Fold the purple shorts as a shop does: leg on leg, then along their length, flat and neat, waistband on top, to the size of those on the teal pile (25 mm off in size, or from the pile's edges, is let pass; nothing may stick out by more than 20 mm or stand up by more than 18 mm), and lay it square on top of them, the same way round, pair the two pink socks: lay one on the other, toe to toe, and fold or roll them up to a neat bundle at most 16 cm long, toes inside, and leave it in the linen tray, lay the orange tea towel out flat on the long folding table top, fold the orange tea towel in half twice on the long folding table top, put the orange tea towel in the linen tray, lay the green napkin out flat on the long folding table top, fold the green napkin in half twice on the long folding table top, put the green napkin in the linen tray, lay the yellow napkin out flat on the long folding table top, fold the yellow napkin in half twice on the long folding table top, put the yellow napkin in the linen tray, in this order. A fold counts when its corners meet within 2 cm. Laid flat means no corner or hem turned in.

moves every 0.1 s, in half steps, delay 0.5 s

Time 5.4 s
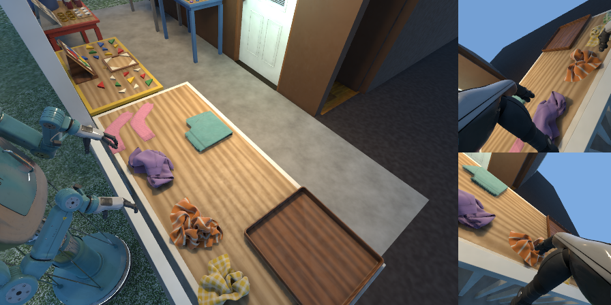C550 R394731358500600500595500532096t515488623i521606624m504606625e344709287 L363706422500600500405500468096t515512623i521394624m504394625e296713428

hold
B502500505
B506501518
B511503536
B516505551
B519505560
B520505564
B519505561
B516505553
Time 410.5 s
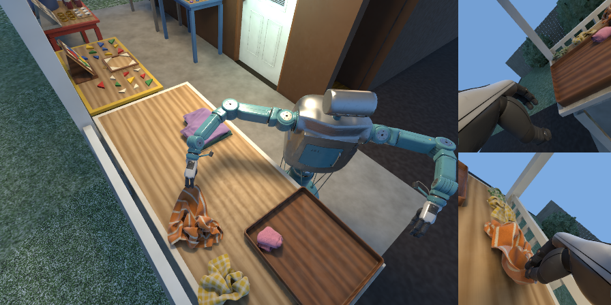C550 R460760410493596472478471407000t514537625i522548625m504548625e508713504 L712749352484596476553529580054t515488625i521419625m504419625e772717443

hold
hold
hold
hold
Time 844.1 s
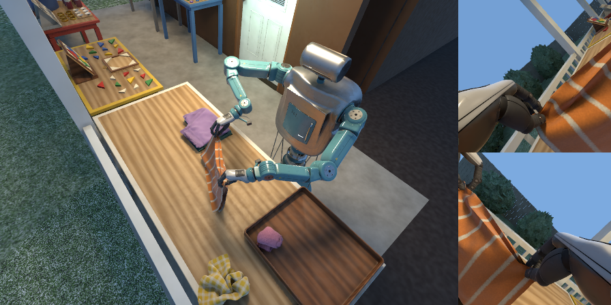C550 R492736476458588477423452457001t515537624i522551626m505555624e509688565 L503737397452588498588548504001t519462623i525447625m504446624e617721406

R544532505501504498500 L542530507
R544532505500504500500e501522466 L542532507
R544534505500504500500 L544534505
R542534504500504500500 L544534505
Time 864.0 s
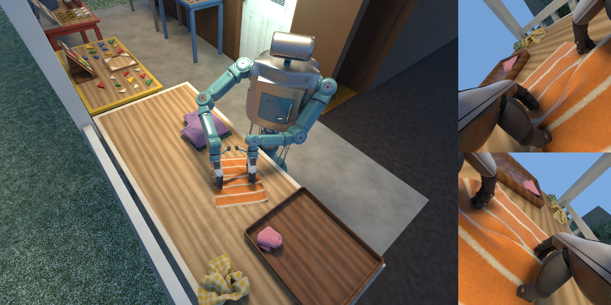C550 R494788437500600499515499401070t514507624i521602625m504580625e472722528 L539788443500600498486502599051t515490624i521427626m504421625e606747489

Rm500496500 Li500504500m500505500
Rm500496500 Lt501494500i500506500m500505500
Rt501505500m500496500 Lt501494500i500506500m500505500
Rm500496500 Lt501493500i500506500m500505500
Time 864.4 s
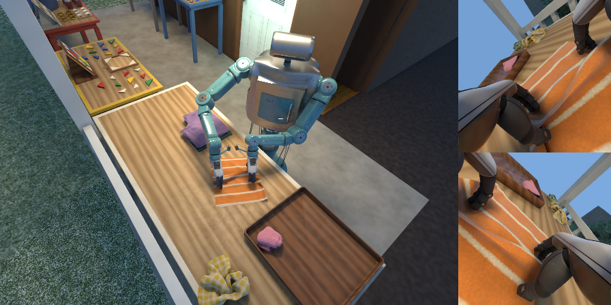C550 R494788437500600499515499401065t515508624i521602625m505574625e472722528 L539788443500600499486501599042t515487624i521434625m504427625e606747489

Rt501505500m500496500 Lt500493500i500507499m500505500
Rt501505500m500496500 Lt500494500i500507499m500505500
Rt501501501m500496501 Lt500493500i500507500m500505500
Rm500496501 L501510498501500498500t500493500i500505500m500505500
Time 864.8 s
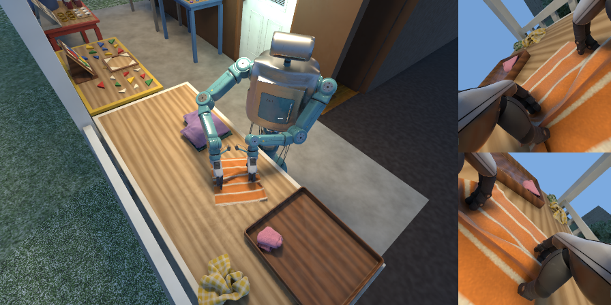C550 R494788437500600499515499401062t514510624i521602625m505570625e472722528 L539788443500600498486502599034t515485624i521438626m504433625e606747489

Rm500496500 Lt500497500i500507499m500506500
Rt501500500m500495500 Li500507498m500506499
R499510502m500495500 Lm500506499
Rm499495500 Lm500506500
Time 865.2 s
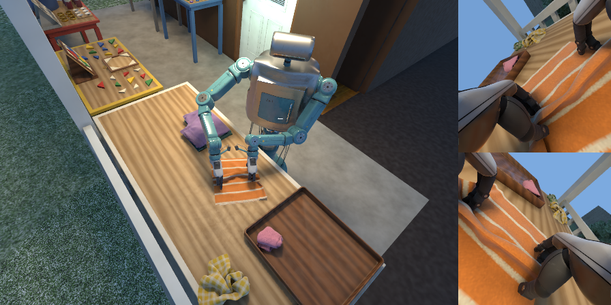C550 R494788437500600499515499401058t515511624i521602625m505565625e472722528 L539788443499600498486502599024t515480625i521445626m504439625e606747489

Rm499495500 Lm500505500
Rm500495500 Lm500506500
Rm500495500 Lt501492499m500502499
Rm500495500 Lt502481496i499509496m501504497
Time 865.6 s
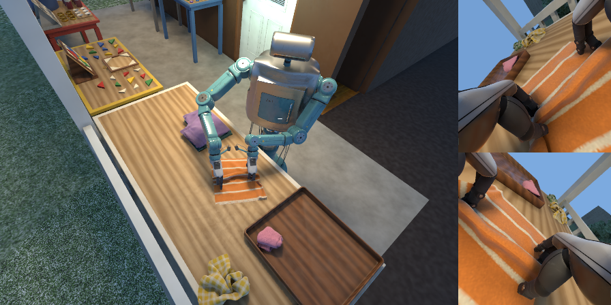C550 R494788437500600499515499401056t515510624i521602625m505560625e472722528 L539788443500600499486501599016t514479625i521451625m504444625e606746489

Rm500495500 Lt503470492i498515493m501507496
Rm500495500 L503510500t504467489i497518491m501509495
Rt501511499i500495501m500498498 Lm500509496
Rt502523497i500487503m501496497
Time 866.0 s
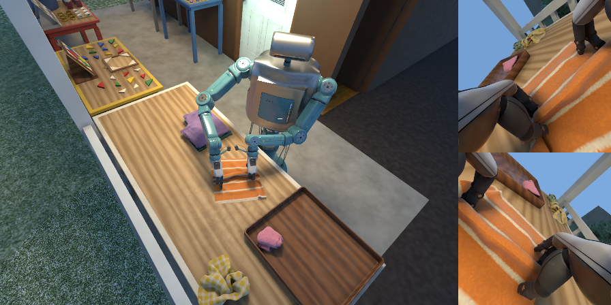C550 R494788436500600499515499401053t515510624i521602625m504554625e472722528 L539788443500600499486501599013t514479625i521452625m504450626e605746489

Rt502532494i500482503m501493496 Lt504471490m501508497
Rt502527494i500485501m501493497 Lt504470489m502508497
Rt501517495i500486499m500493497 Lm502509496
Rt500513496i500491498m500492497 Lt504469489
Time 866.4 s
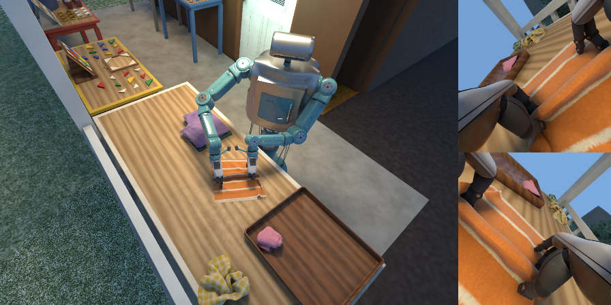C550 R494788436500600499515499401050t515510624i521602626m504548625e472722528 L539788443500600499486501599002t514471624i520457623m505452624e605746489

Ri500492498
Rt500515495i500492498
Rt500516494i500491498
Rt500522493i500486496
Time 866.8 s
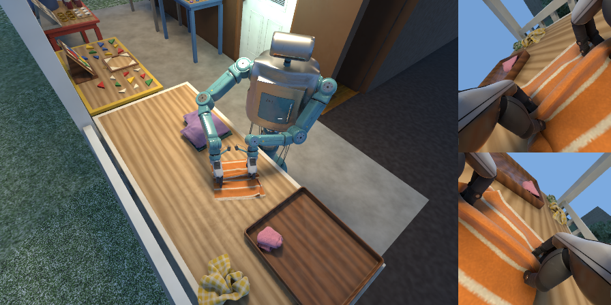C550 R494788436500600498515498401016t517533621i521584629m506545623e471722528 L539788443500600499486501599001t514471624i521456623m503454624e606746489

hold
Ri500492498
R497508500t499519492
Ri500496499
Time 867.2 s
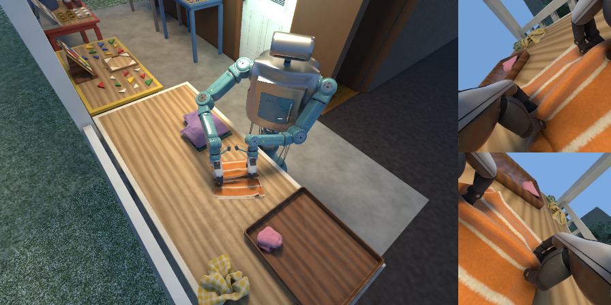C550 R494788436500600497515497401012t518536621i521578627m505545625e471722529 L539788443500600499486501599001t514471624i521456623m507454624e606746489

hold
Rt499519492
hold
R497506500 L503508500
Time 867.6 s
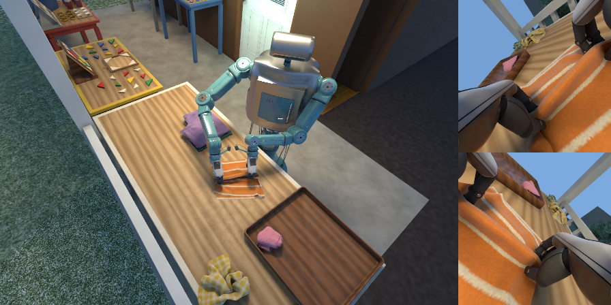C550 R494788437500600498515498401003t519540622i521569624m505547625e471722528 L539788443500600499486501599001t514470624i521456624m507454624e606746489

Ri500496499 L503506500
hold
R497504500
hold
L501504498
Ri499495499
hold
L503506500
hold
hold
L501504498
hold
L501506498
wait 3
Ri501514502
Ri500514502
Ri500513501
Ri499508501
Ri500506501
Ri500505501
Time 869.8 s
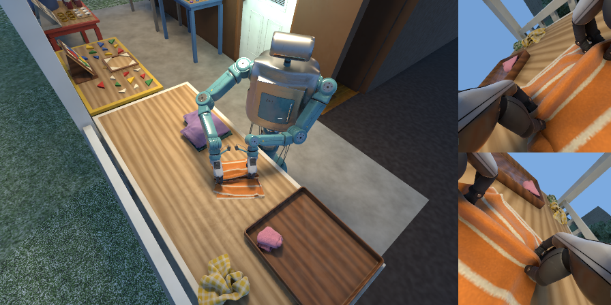C550 R494788437500600498515498401002t520542622i521569624m505547626e471722528 L539788443500600499486501599001t514470624i521456624m507454625e605746489

Ri500506500
Ri500506500
Ri500506500
Ri500505500
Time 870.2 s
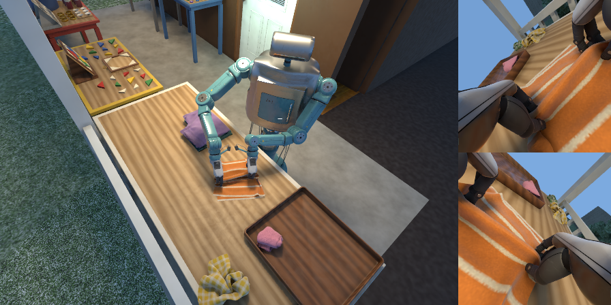C550 R494788437500600498515498401006t521546620i520585626m505547626e471722528 L539788443500600499486501599001t514470624i521455624m507454625e605746489

Ri500506499
Ri500507499
hold
Ri500505499
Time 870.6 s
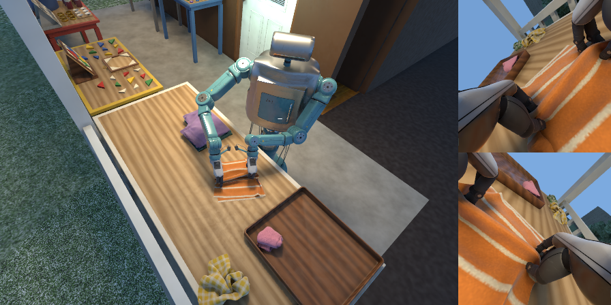C550 R494788437500600498515498401008t521547620i521592627m505547626e471722529 L539788443500600499486501599001t514470624i521455624m507454625e605746489

Ri501505498
hold
L500500500
hold
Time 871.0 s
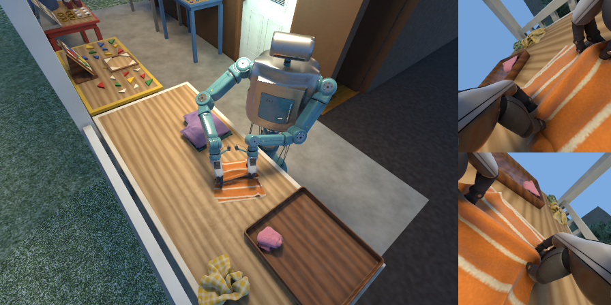C550 R494788437500600498515498401012t521547620i521600626m505547626e471722529 L539788443500600499486501599001t514470624i521455624m507454625e605746489

hold
R497504500
Rt496503498i500496501m500497496
Rt492465505i500476501m499530499 L501504498t503478493i499507497m498503498
Rt491453503i500482500m500547498 L503506500t501504501i501479505m498482503e506498492
Rt492446499i500491497m501548494 Lt501528501i501455504m498455502
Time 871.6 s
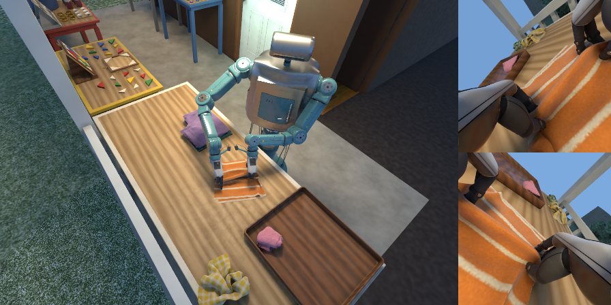C550 R494788437500600498515498401012t521547620i521602626m505547625e471722528 L539788443500600499486501599001t514470624i521455624m507454625e605746489

Rt497465496i500505496m502536492 Lt501536500i500453501m498454501
Rt500473495i499512498m502530493 Lt501537497i499459496m498462498
Rt502486498i498514500m501523495 Li499470492m498473494
Rt502501502i498510501m501516498 L504506498t500513497i499474490m499483495
Rt502509504i498505501m501511500 Lt500502500m500498500
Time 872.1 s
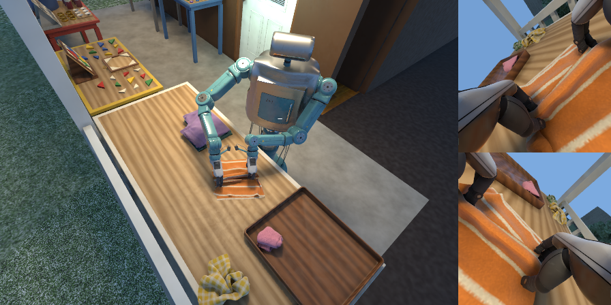C550 R494788437500600498515498401065t513506624i522585626m504586623e471722528 L539788443500600498486502599022t515476625i521439628m505437627e606746488

Ri499504500m500506502 Lt499490502i501502502m501509503
Rt501507502m500501503 Lt499484503i501513506m501512503
Rt501503501i499503499m500494506 Lt500484502i501515506
Rt500514503i500492502m499480507 Lt500488502i500510503m500505501e503498492
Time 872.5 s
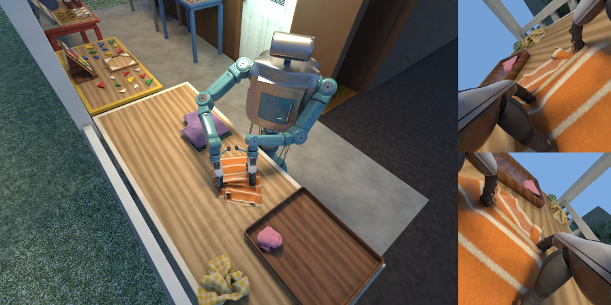C550 R494789437500600499515499401096t514482621i521602624m505617616e471722529 L539789443500600499486501599096t516512623i520395623m503393622e606746488

Rt500523504i500484504m499476506 Lt500493501i500504501m500503500
Rt500523504i500484504m500480504 Lt500498500i500501500e504494488
Rt501513502i500492501 Lt500500499i500499500
Rt501501500i500500499m501496500 Lt500501499i500498499e504494488
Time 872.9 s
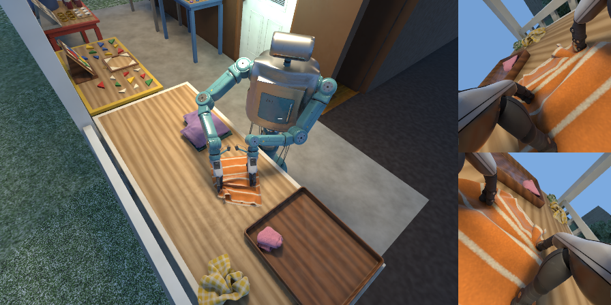C550 R494788437500600499515499401096t515489623i521605624m505621619e471722528 L539788443500600499486501599085t515502625i521401626m504402625e606746488

Rt500495499i500505498m501500499 L501502498t500501500i500499499
Rt500493499i500508498m500502500 Le505494486
Rt500493499
Rt501493499i500508498
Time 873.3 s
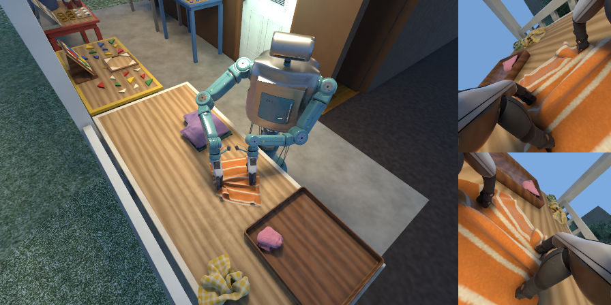C550 R494788437500600499515499401072t515507627i521590628m504598626e471722528 L539788443500600499486501599079t515499625i521403627m504405625e607745486

Rt501494499i500508498
Rm501500500
Rt500497499i500507498
Rt500497499m501500500 Lt500501500
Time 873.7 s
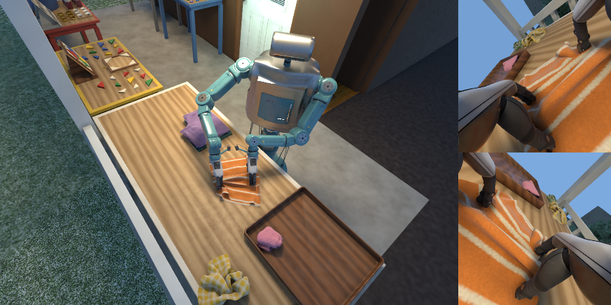C550 R494788436500600498515498401078t514502626i521590628m504599626e471722528 L539788443500600499486501599081t515500625i521403626m504405625e608744484

R499506502
R499496502 L498492499e502492491
R502480501 L496476499e500482480
R502462501t500497500i500508498m500501500 L494456498t500504499m500497500e500472470
R502448501t500497500i500511497m500502500 L494446501t500505499i500498499m500495500e501466463
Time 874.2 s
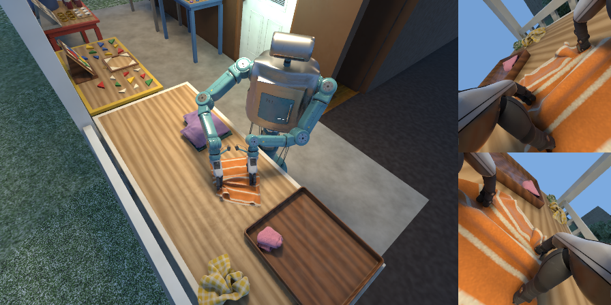C550 R494788436500600498515498401085t515497625i521593628m504600626e471722528 L539788443500600499486501599081t515500625i521403626m504405625e607744484

R500450503i500511497m500502500 L499450502497504500500i500498500m500496500e507468465
R502460507497502500500i499509497 L502462501497512500500
R502470514496502499500t500499500 L507472500496518499500e522488477
R502474524494502498500 L510478503494520501500t500501500
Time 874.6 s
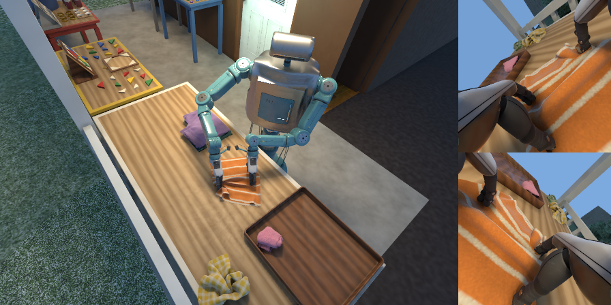C550 R494785437500600499515499401088t515495625i521594628m504600626e470720529 L539785443500600499486501599082t515500625i521403626m504405625e607741480

R500476533494504498500 L516480502494520501500
R501476541496504499500i499502499m501499499 L523482502494520501500
R503480552496502499500 L530484503494520501500
R503482560494502501500i499502499 L535486504496520499500
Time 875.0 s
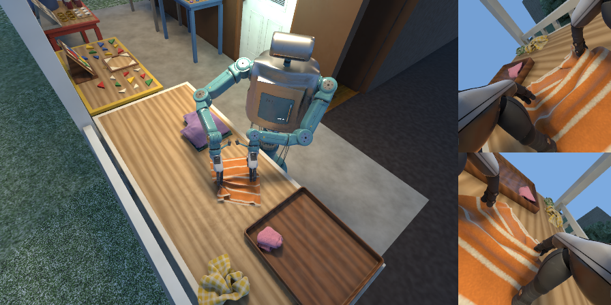C550 R494776438500600497514497401096t515492624i521604625m504603625e467717531 L539775443500600497491503600089t515505624i521400626m504401625e610736474

R501484568493504500500i499502499 L538488503496520499500
R502484577494504498500 L540490503494520501500
R505488584497504498500 L545494504494520501500
R505492586496502499500i499503498m502500501 L549496502494520501500e570494487
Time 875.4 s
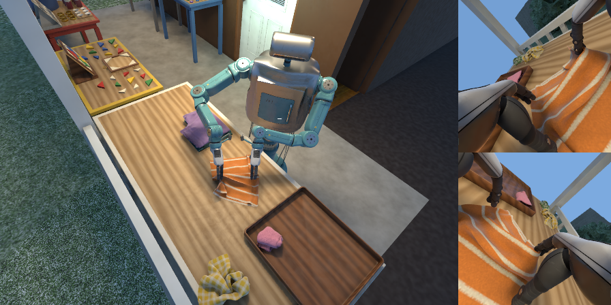C550 R495771445500600493512493401096t515491624i521603625m504603625e462716540 L543771443498600492506508600090t515506624i521400626m504401625e619737470

R505496576496502499500i499503498 L544498501496518499500
R503498560i500504497 L534498501496514499500
R501500536i500505497m501501500 L519500502
R499500514500500500500i499505497 L507500500
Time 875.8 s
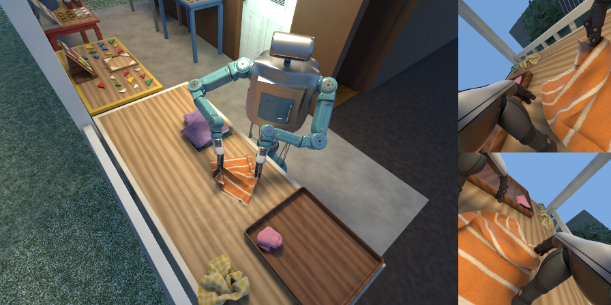C550 R495767460501599488509488401096t515491624i521602625m504602625e457714555 L551769444497599488520512597090t515506624i521400626m504401625e631737468

R500500503
Ri499501500
hold
Ri499499501m501499500
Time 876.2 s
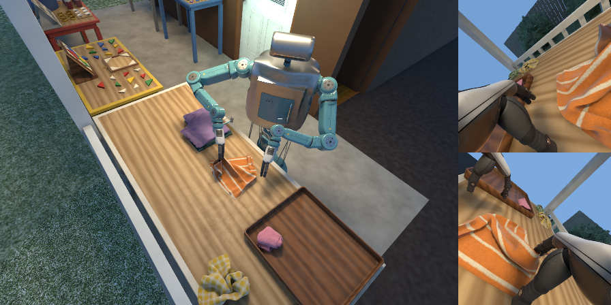C550 R496766474501599486508486401096t515491624i521603625m504603625e454711566 L559768444495599485532515594090t515506624i521400626m504401625e642736466

Ri499499501
Ri499498501m501498500
Ri499498501
Ri499497501m500499500
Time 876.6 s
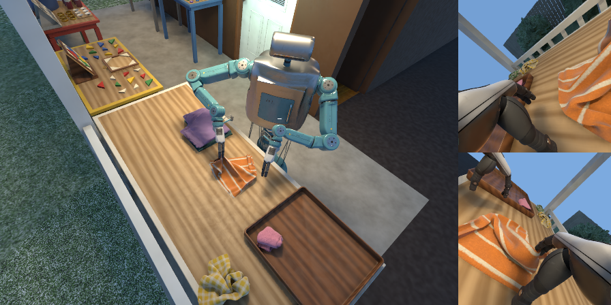C550 R496766475501599485508485401096t515491624i521606623m504603625e454711567 L559768444495599485532515594090t515506624i521400626m504401625e642736466

hold
hold
Ri499498501
Rm501501500
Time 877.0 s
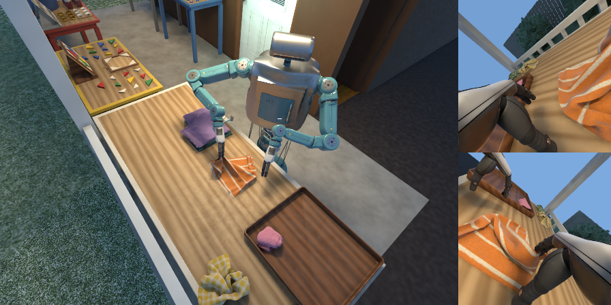C550 R496766475501599486508486401096t515491624i521605624m504602625e454711567 L559768444495599485532515594090t515506624i521400626m504401625e642736466

hold
Ri499498501m501502500
hold
hold
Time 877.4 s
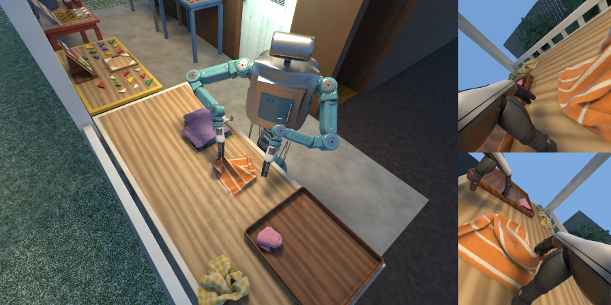C550 R496766475501599486508486401096t515491624i521603625m504601625e454711567 L559768444495599485532515594090t515506624i521400626m504401625e642736466

hold
hold
Rm500502500
hold
hold
